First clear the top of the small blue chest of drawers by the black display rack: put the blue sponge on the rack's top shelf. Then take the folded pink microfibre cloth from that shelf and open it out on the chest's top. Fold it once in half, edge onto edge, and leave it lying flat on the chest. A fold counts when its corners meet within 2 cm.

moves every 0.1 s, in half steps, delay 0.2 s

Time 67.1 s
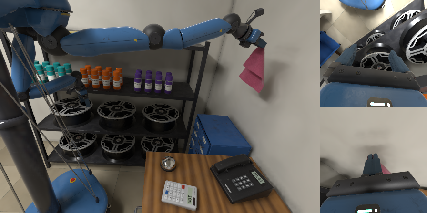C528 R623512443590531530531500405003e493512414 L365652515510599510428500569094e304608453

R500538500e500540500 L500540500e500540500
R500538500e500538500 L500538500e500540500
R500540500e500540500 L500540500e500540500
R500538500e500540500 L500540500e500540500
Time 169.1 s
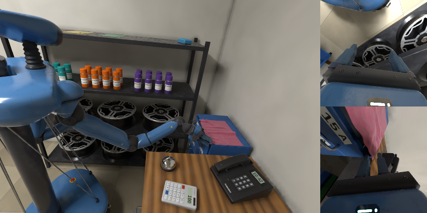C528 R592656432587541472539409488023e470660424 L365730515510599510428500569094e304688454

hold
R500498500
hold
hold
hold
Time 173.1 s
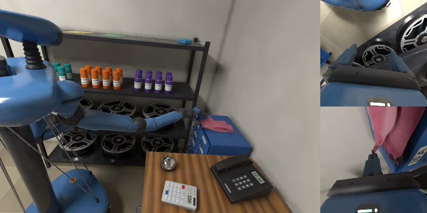C528 R601644501589520541477597501002e478638440 L365730515510599510428500569094e304688454

hold
hold
R497498500498500499500
R488506506494502498500
R480516513491506496500
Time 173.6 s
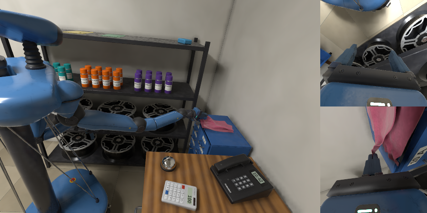C528 R601645501589521541477597501002e478637440 L365730515510599510428500569094e304688454

R477520518489506494500
R475520516489506494500
R474518508492508497500
R474516501496510499500
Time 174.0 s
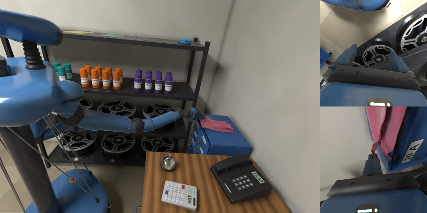C528 R597648504591521537480598495002e475641442 L365730515510599510428500569094e304688454

R475514496498510499500
R478512496500508500500
R486506495500506500500
hold
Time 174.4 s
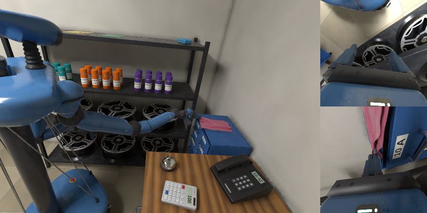C528 R591652505593521530480598494002e470647444 L365730515510599510428500569094e304688454

R500500500
hold
hold
R487482500500506500500
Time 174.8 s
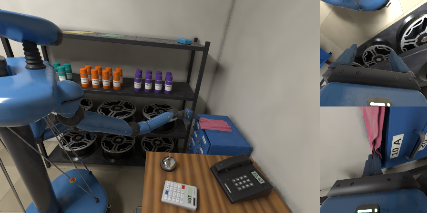C528 R590652504594521528480598494002e469650444 L365730515510599510428500569094e304688454

R476468499500514500500
R481476498
R494492498500504500500
hold
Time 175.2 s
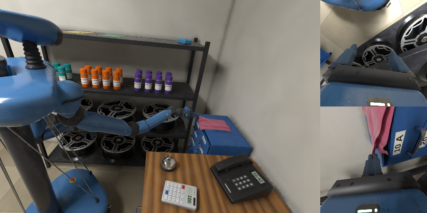C528 R587648504595521522480598496002e467651446 L365730515510599510428500569094e304688454

hold
hold
hold
R500500500
R498512503
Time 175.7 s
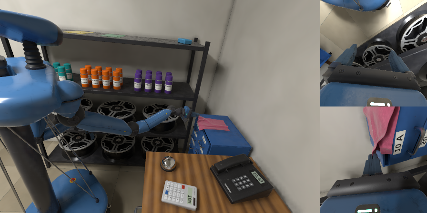C528 R587648504595521522480598496002e467651446 L365730515510599510428500569094e304688454

R496522505
R495526506
R496522505500500500516
R496514502
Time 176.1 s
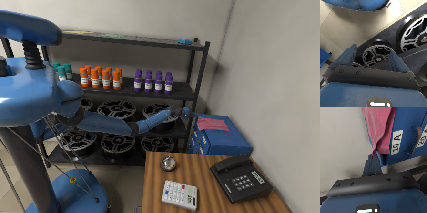C528 R586651505595521522480598496002e466651446 L365730515510599510428500569094e304688454

hold
hold
hold
R488502499
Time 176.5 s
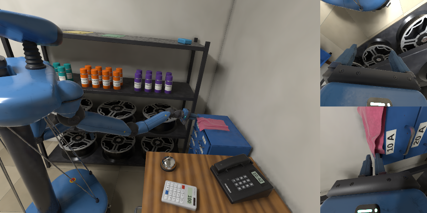C528 R586654505595521522480598496018e465652446 L365730515510599510428500569094e304688454

R476502499502500501500
R471492495512502504500
R476478489526504509494
R486468482544506518500
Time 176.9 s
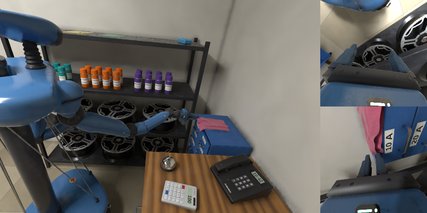C528 R583654505595521522479598496018e464655445 L365730515509599510428500569094e304688454

R498460473562508524489
R512462464576512532500
R525468461584514538492
R533476463584516538500
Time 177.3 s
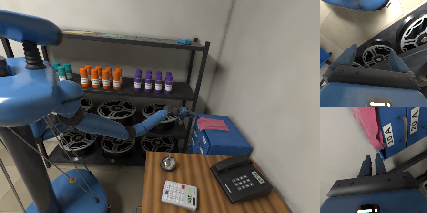C528 R580648501594525525468590529008e463658443 L365730515510599510428500569094e304688454

R536488469575518537500
R536502475565516534500
R537508481557514531500
R540518483550514527500
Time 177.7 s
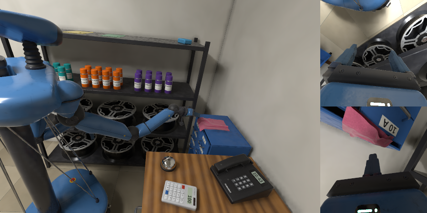C528 R586643493589533532456545577000e469653438 L365730515510599510428500569094e304688454

R540524487540512523500
R523516492523508512500
R507504498
R498500499500500500500
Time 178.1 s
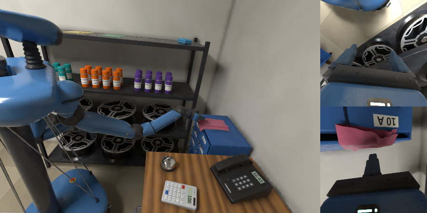C528 R596647489585538537460501592000e476646435 L365730515510599510428500569094e304688454

hold
hold
R503504500
R503508500
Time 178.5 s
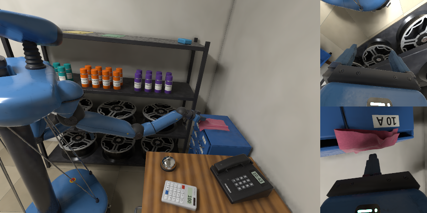C528 R596647489585537537461500592000e476646435 L365730515510599510428500569094e304688454

R502510501
R502512501
R500512500
R500510500
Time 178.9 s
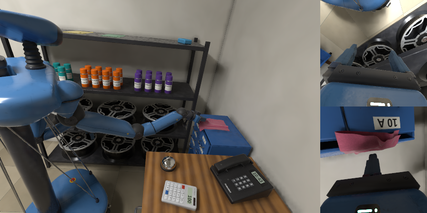C528 R596649489585537537461500592000e476646435 L365730515510599510428500569094e304688454

R500508500
R500506500
R498506499
R498504499
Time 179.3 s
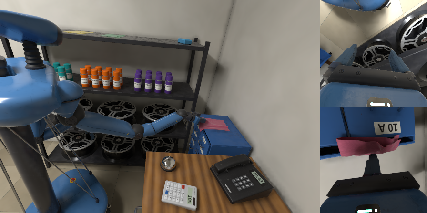C528 R596651489585537537461500592000e476647435 L365730515510599510428500569094e304688454

R500504500
hold
R500502500
R500504500
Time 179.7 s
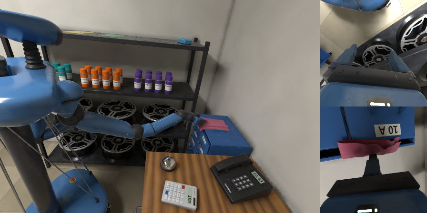C528 R596653489585538537461500592000e475647435 L365730515510599510428500569094e304688454

R500506500
R500506500
R500508500
R500510500
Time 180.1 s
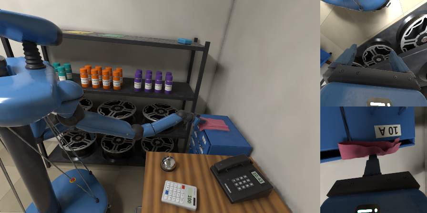C528 R596653489585537537461500592000e475647435 L365730515510599510428500569094e304688454

R500512500
R500502500
hold
hold
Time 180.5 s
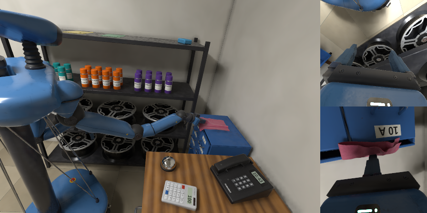C528 R596653489586536537461500592000e475647435 L365730515510599510428500569094e304688454

hold
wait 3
R501504498499500502500
R503506500498498503500
R507506500
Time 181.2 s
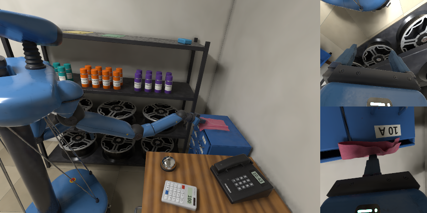C528 R596653489585537537461500592000e475647435 L365730515510599510428500569094e304688454

R510506500
R513506500
R513506500
R513506500
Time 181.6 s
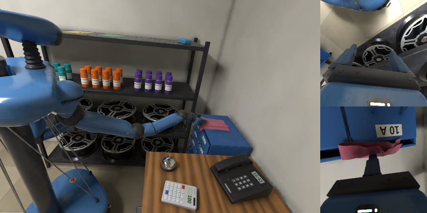C528 R598653489585538537460500592000e477645435 L365730515510599510428500569094e304688454

R512506501
R512506501
R513506500
R513506500
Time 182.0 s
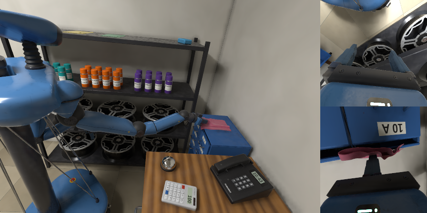C528 R600653489585538537460500592000e478642435 L365730515510599510428500569094e304688454

R513506500
R513506500
R513506500
R512506501
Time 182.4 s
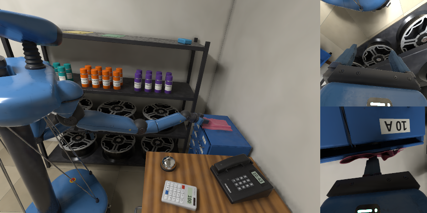C528 R603653489585538537460500592000e480638435 L365730515510599510428500569094e304688454

R513506500
R513506500
R513506500
R510506500
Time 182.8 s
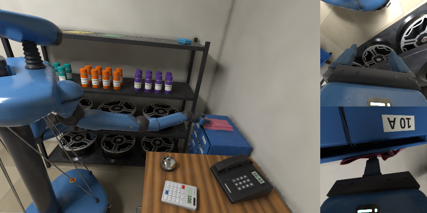C528 R605653490585538537460500592000e482632436 L365730515510599510428500569094e304688454

R508506499
hold
hold
R497492498
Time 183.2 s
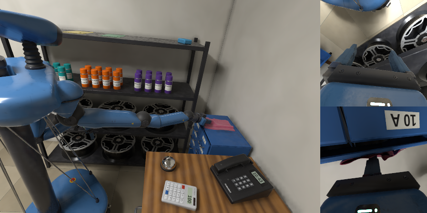C528 R607653490585538537460500592000e485624436 L365730515510599510428500569094e304688454

R489480494499500502519
R476474492
R464476488500500500540
R454480485
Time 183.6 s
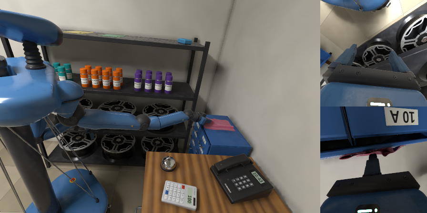C528 R606650489584539537460500592000e483629436 L365730515509599510428500569094e304688454

R446480485
R458486489
R482494494
R497498500
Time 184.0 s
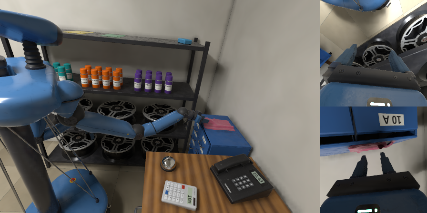C528 R595646485584539537460500592040e476648433 L365730515510599510428500569094e304688454

hold
hold
hold
R510506513500500500470
R521514526500500500460
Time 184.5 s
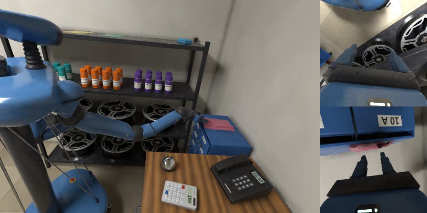C528 R594646486584539537460500592040e475648433 L365730515510599510428500569094e304688454

R517516528
R509516522
R505512516
R500512513
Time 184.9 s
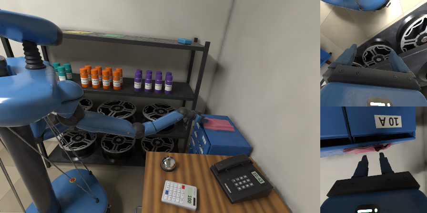C528 R598649490584539537460500592020e477643436 L365730515510599510428500569094e304688454

R499514512
R500514513
R500508510
R500502507
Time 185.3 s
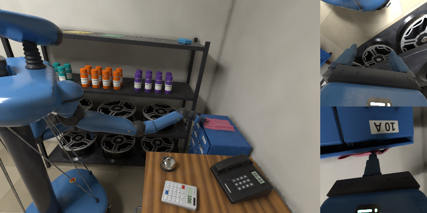C528 R598652493584539537460500592000e478641437 L365730515510599510428500569094e304688454

hold
hold
hold
R494480495
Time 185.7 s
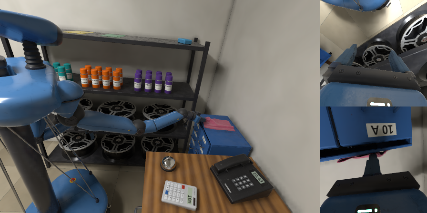C528 R598653495584539537460500592000e478641438 L365730515510599510428500569094e304688454

R483462490500500500533
R466458479
R446464469500500500540
R433470462502500501540
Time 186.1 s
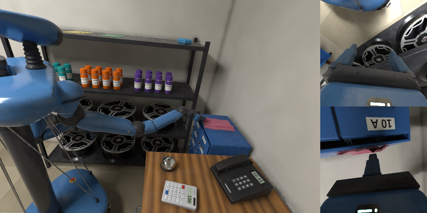C528 R594647492584539537460500592002e476646436 L365730515510599510428500569094e304688454

R427474460500500503540
R426482459498500503540
R422488461496500505540
R419492461498500506535
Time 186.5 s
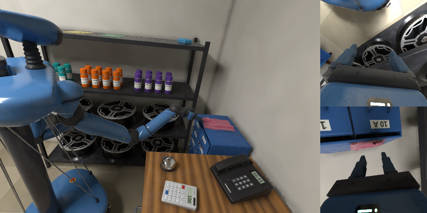C528 R578641484584540537460500592059e468659432 L365730515510599510428500569094e304688454

R427494465498500506500
R457496477
R486498492
hold
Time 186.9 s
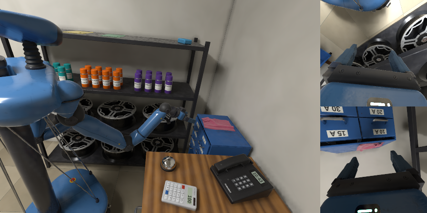C528 R564639477582544536460500592094e461667429 L365730515510599510428500569094e304688454

hold
hold
hold
hold
R499498502
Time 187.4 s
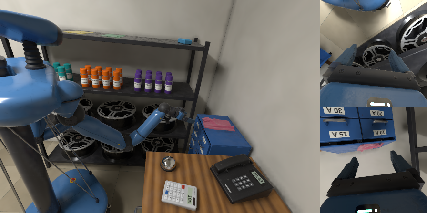C528 R563640477582544536460500592094e461667429 L365730515510599510428500569094e304688454

hold
hold
hold
hold
hold
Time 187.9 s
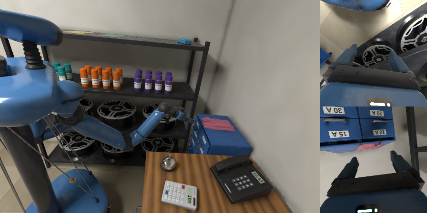C528 R563639477582544536460500592094e461667429 L365730515510599510428500569094e304688454

hold
hold
hold
hold
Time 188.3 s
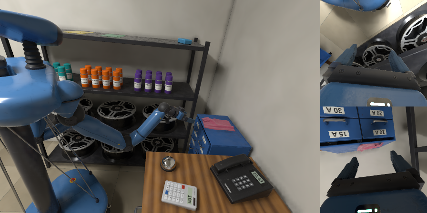C528 R563639477582544536460500592094e461667429 L365730515510599510428500569094e304688454

hold
